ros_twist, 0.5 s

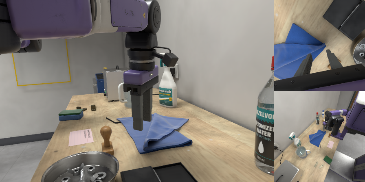R 621 -101 968, 0 14 -99, -65 -76 -10, 46. Camera 500 -585 1140, 22 96 -18, 97 -23 -5

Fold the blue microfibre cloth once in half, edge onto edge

twist: {linear: {x: 0.051, y: 0.045, z: 0.000}, angular: {x: -0.03, y: 0.01, z: -0.21}}
gripper: {position: 0.046}
